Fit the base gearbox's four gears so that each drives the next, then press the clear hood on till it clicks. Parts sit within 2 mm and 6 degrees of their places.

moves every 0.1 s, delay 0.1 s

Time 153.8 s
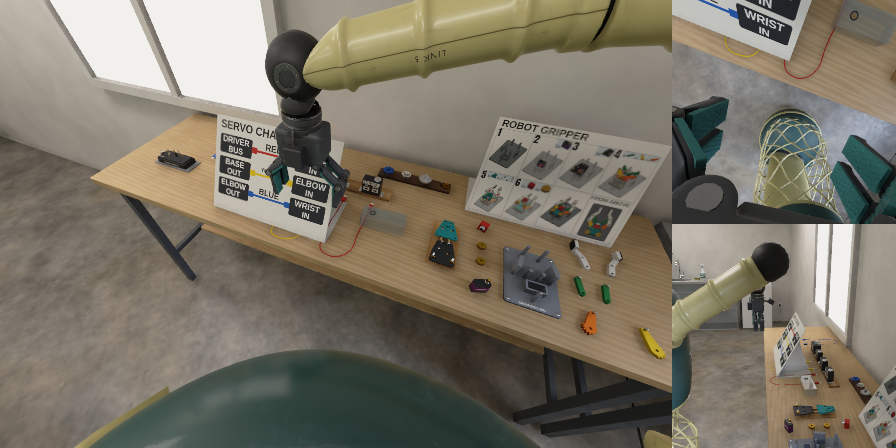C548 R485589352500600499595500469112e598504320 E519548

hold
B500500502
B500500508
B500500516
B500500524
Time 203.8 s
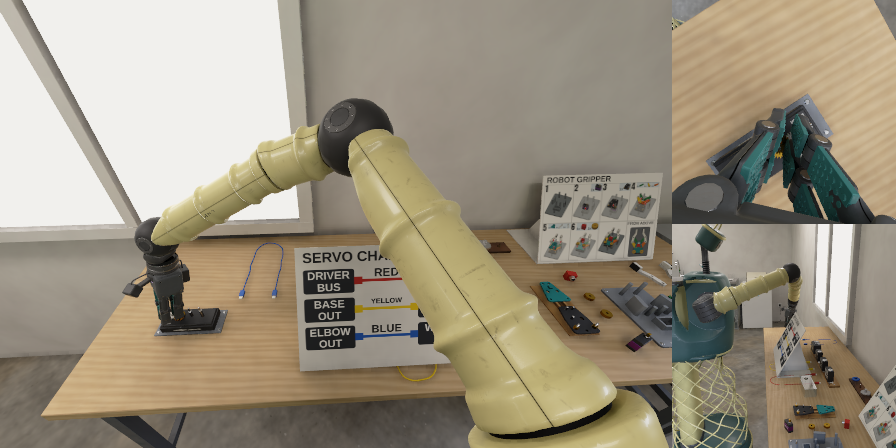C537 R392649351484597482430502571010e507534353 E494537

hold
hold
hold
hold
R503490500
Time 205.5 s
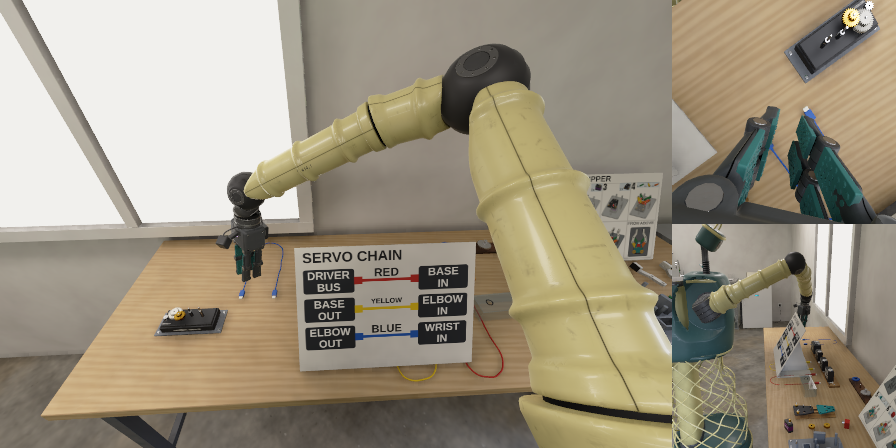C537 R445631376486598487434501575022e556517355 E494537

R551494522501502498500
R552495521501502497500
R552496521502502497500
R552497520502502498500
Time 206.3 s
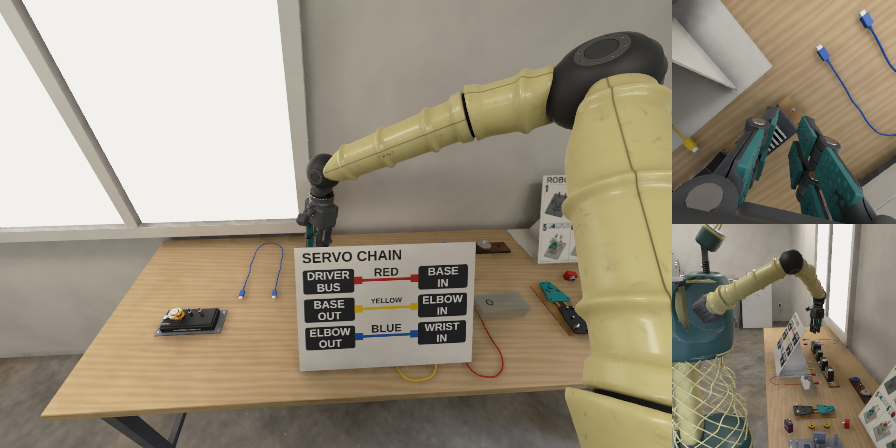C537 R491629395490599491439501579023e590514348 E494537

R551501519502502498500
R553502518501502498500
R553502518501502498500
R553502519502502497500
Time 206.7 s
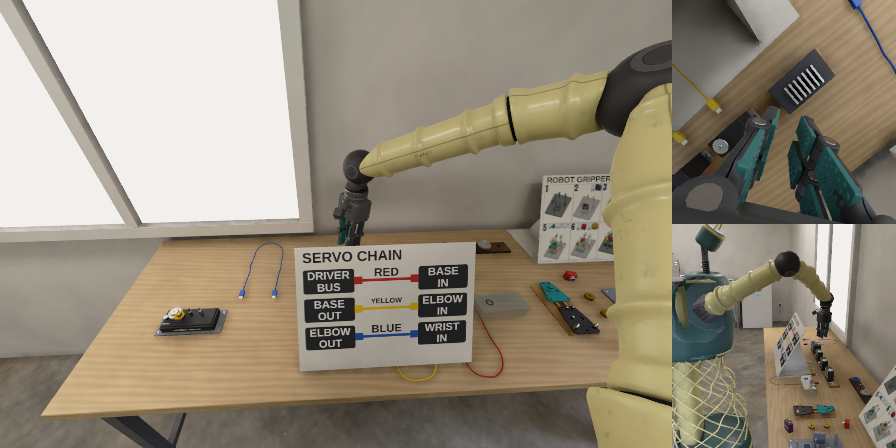C537 R514630404492599494441501581022e605516343 E494537

R552502519502502497500
R552503518501502498504
R552504518501502498500
R553505518502502498497
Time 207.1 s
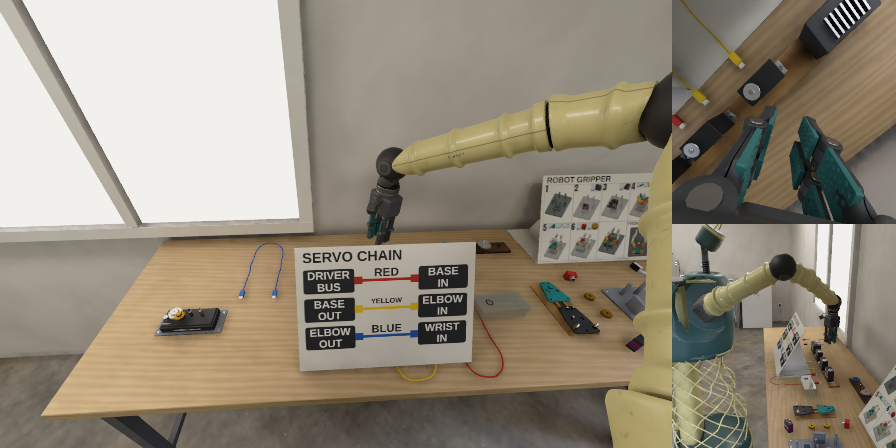C537 R537631412495600496444501583026e617519338 E494537

R552505517502502498500
R552506517501502497500
R552507518501502497500
R552510518502502498500
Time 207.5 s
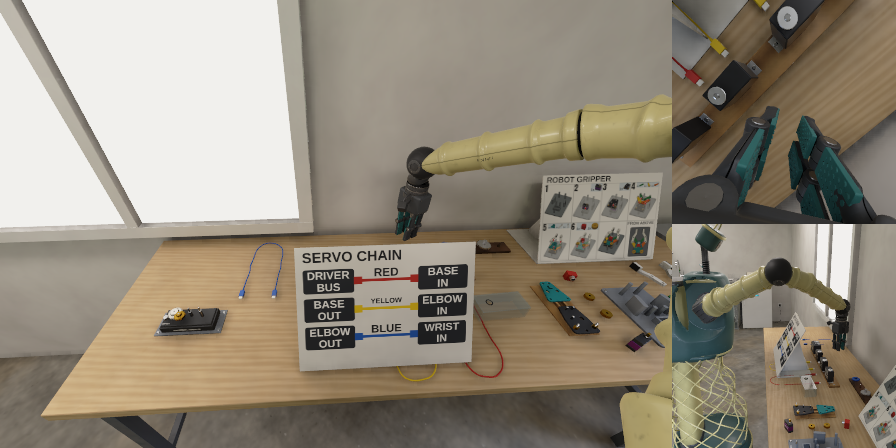C537 R560634420498600498446501584023e627523334 E494537

R552511516502502498500
R552515515501502498505
R549518515
R544523513501501499497
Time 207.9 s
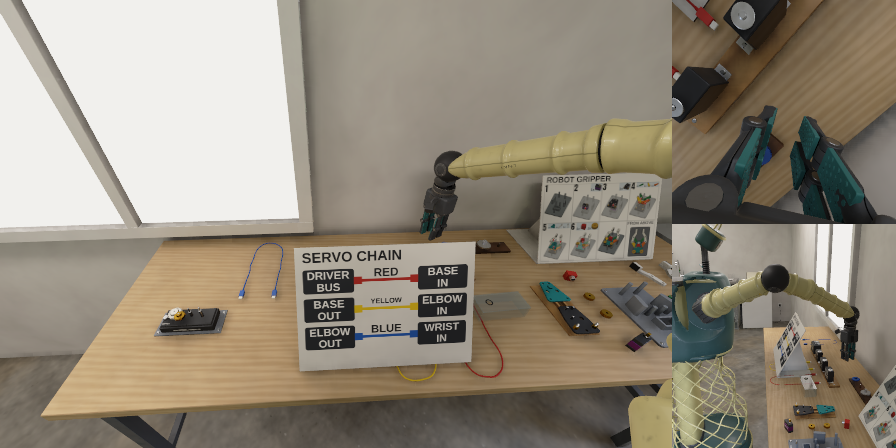C537 R583640428499600499448500586028e634530331 E494537

R539526511
R526525507501500499500
R512520503
R503511501
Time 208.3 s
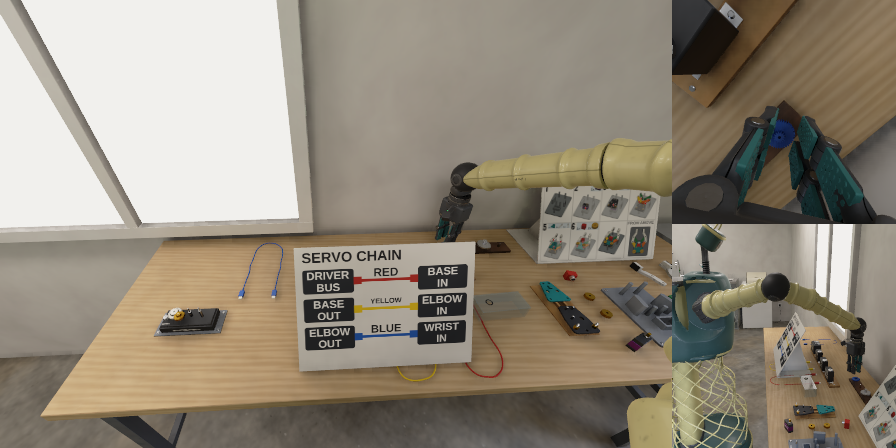C537 R595651431500600499449500586024e637537332 E494537

hold
hold
hold
hold
R498499500
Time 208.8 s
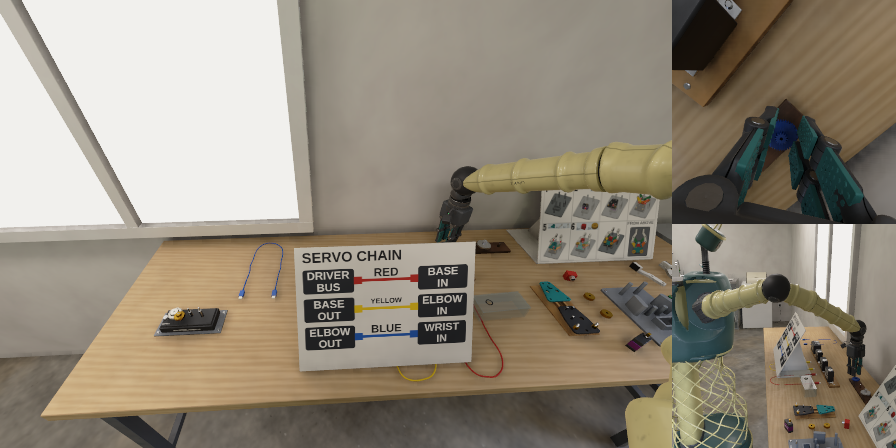C537 R595652431500600500449500586024e637537332 E494537

R497499500
R497498500
hold
hold
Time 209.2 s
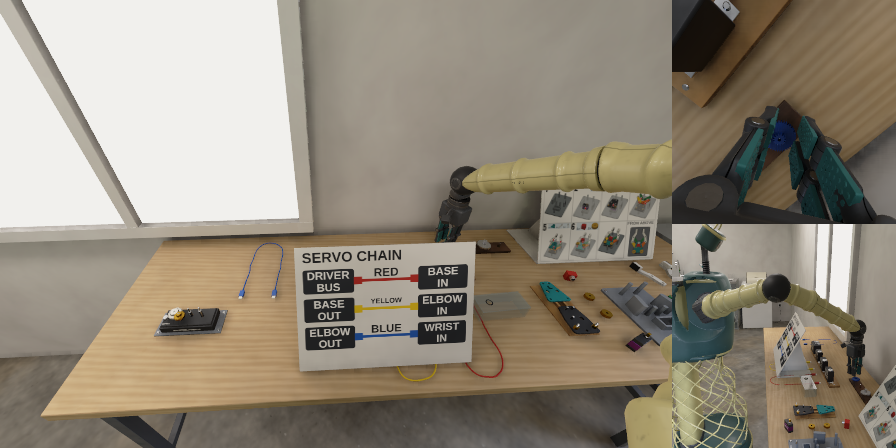C537 R594652431500600500449500586024e637537332 E494537

hold
R499505500
R499510500
R500511499
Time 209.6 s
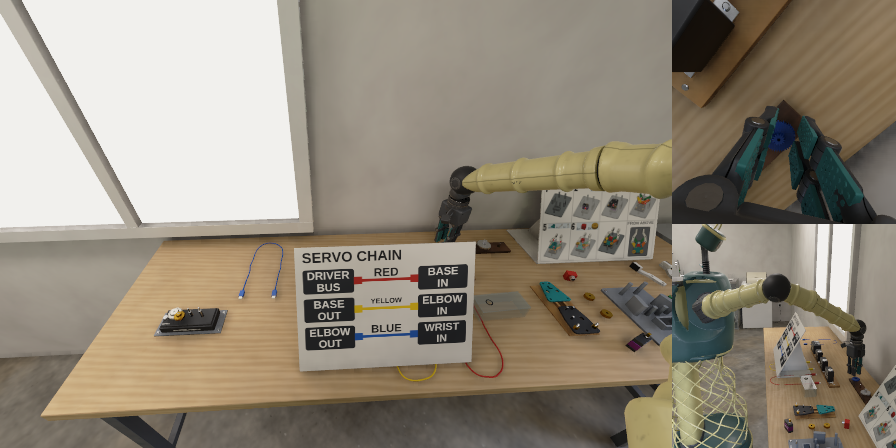C537 R594653431500600500449500586024e636538333 E494537

R501509499
R500505499
hold
hold
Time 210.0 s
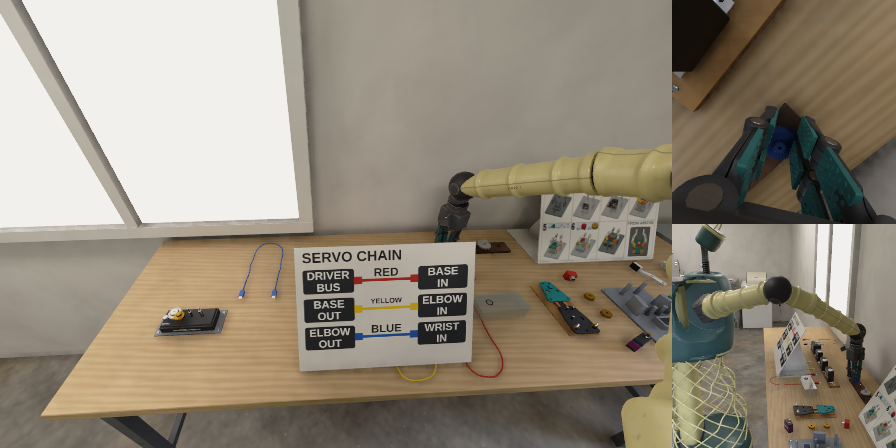C537 R594657431500600500449500586024e636539334 E494537

R499499500500500500484
hold
hold
hold
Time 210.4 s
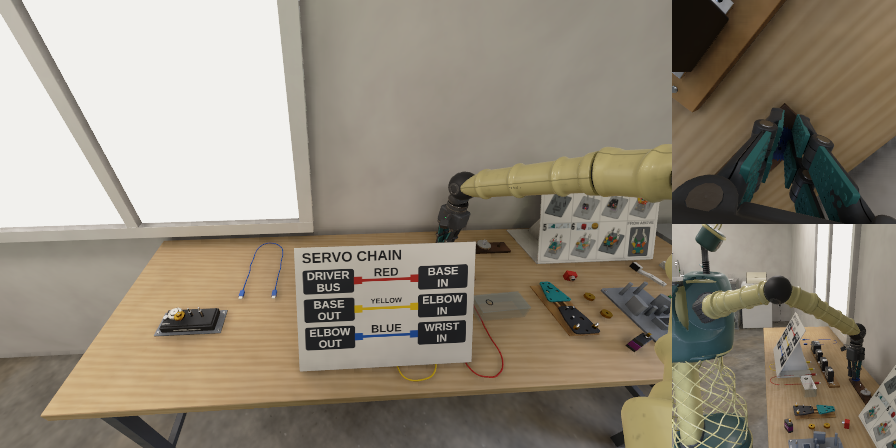C537 R594656431500600500449500586012e636539334 E494537

hold
R500499499500500500496
R500496499
R499490500
R499485500
R499483499
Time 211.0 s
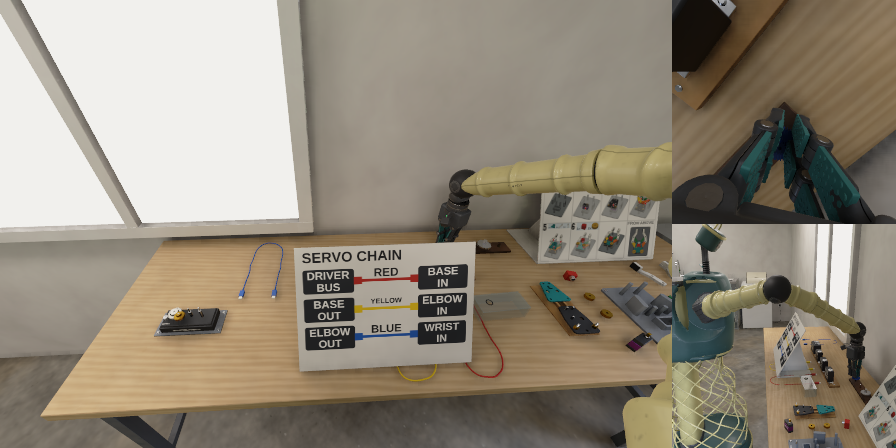C537 R594653431500600500449500586012e637537333 E494537

R500486499
hold
hold
R499500500
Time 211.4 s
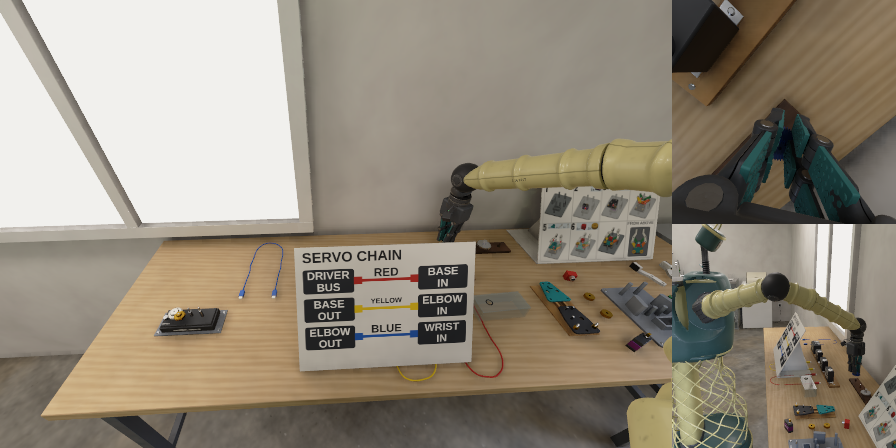C537 R595650431500600500449500586012e637536332 E494537

hold
R498494497
R497486493
R488478488
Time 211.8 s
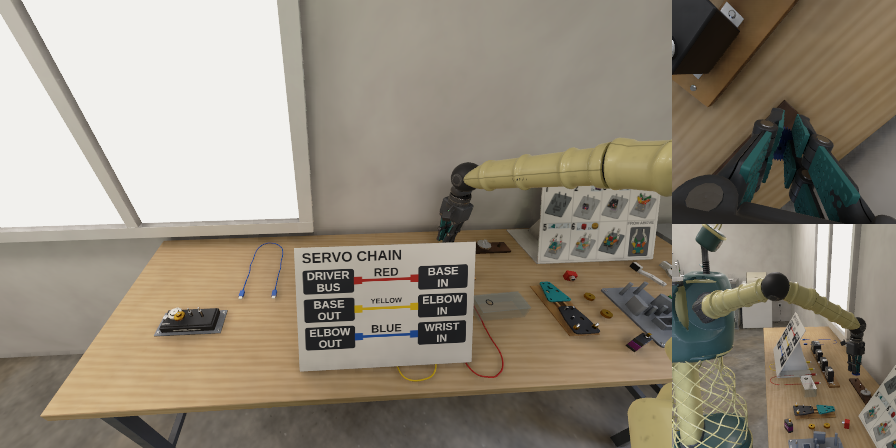C537 R594647430500600500449500586012e638534330 E494537

R474472484500499500500
R461472482500497500500
R454475482499497500500
R452480483499496500500
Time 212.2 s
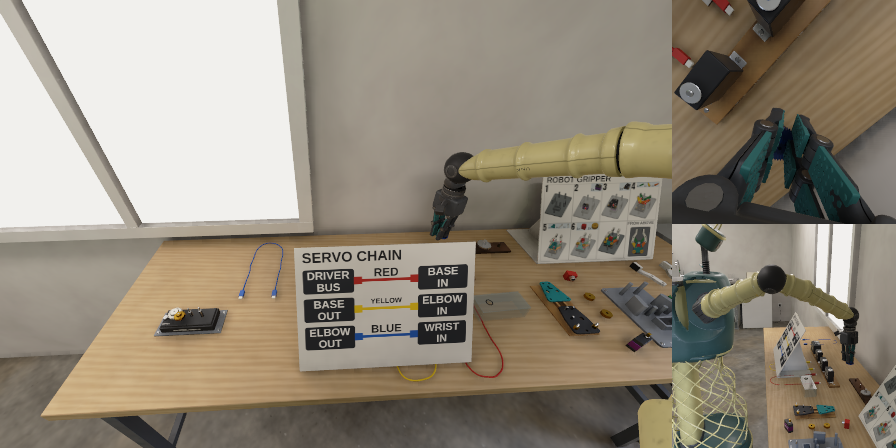C537 R580636422500600501446500584012e636526328 E494537

R450483485499495500500
R449485485500495500500
R448486486500495500500
R447486486500494500500
